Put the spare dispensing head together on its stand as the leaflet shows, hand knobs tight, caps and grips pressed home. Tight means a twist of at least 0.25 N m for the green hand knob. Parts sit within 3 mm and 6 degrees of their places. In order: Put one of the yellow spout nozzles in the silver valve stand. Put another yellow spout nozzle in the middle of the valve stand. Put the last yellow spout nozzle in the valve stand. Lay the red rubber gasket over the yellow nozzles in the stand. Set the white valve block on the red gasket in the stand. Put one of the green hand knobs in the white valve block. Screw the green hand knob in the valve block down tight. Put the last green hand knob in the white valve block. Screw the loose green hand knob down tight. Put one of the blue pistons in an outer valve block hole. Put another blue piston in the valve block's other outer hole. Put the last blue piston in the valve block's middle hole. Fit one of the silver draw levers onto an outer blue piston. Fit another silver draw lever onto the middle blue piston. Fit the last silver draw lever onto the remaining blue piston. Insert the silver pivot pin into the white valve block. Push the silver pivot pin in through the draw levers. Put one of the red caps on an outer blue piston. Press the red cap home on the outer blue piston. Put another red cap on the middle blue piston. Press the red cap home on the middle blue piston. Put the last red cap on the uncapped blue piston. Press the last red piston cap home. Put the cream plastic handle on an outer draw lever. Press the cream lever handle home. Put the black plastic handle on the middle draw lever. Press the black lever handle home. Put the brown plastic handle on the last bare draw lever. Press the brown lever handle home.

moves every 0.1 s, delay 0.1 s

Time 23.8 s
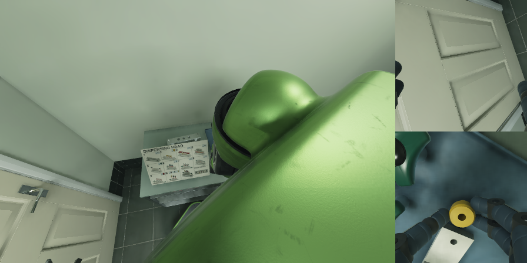C555 R550739382500600500429500570023t500479646i512519647m488519647e529653314 L360702213435571527565571473126t500575645i512426647m488426647e470657199 E448555

Rt500513495i500490496m500490496
Ri500490497
hold
hold
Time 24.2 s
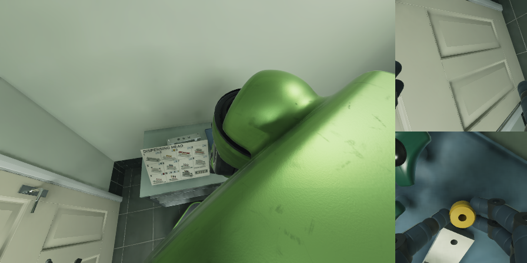C555 R550739382500600500429500570020t500481644i512519646m488518646e529653314 L360702213435571527565571473126t500575645i512426647m488426647e470657199 E448555

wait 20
R500496500500499500500
R500491500500498500500
R500482499500497500500
R499474498500495500500
